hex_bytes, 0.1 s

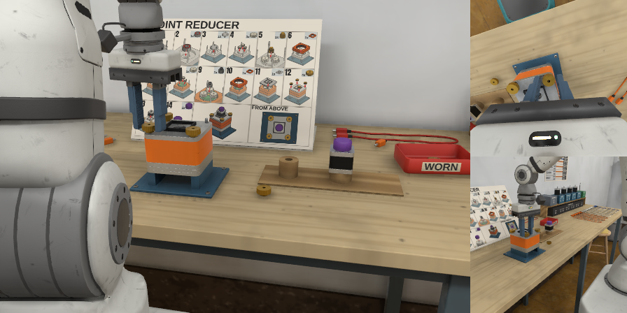R -148 213 734, 0 100 0, -92 0 39, 32. Base. Camera 334, 0 35 94, 100 1 0

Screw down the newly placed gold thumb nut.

7F48037FE800803586B4A800800800
